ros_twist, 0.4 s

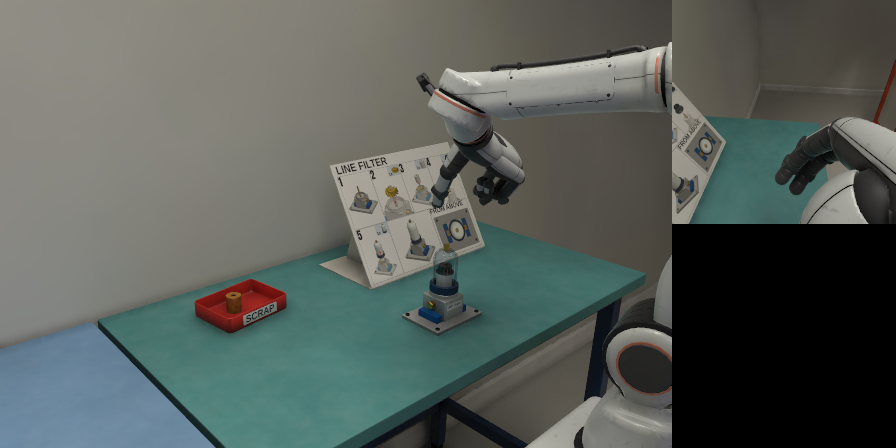R 487 -107 275, 51 -13 -85, -25 -97 0, 80, tips 21 16 177, 33 117 178, 9 117 178, -14 57 93, -30 56 84. Base. Camera -217 821 614, 71 -62 -33, -66 -76 0

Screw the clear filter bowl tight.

twist: {linear: {x: 0.004, y: -0.002, z: 0.002}, angular: {x: 0.00, y: 0.00, z: 0.00}}
gripper: {position: 0.080}
thumb: {thumb_x: 0.000, thumb_y: 0.000, thumb_z: 0.000}
index: {index_x: 0.000, index_y: 0.000, index_z: 0.000}
middle: {middle_x: 0.000, middle_y: 0.000, middle_z: 0.000}
ring: {ring_x: 0.000, ring_y: 0.000, ring_z: 0.000}
little: {little_x: 0.000, little_y: 0.000, little_z: 0.000}
cmd_vel: {linear: {x: 0.000, y: 0.000}, angular: {z: 0.000}}
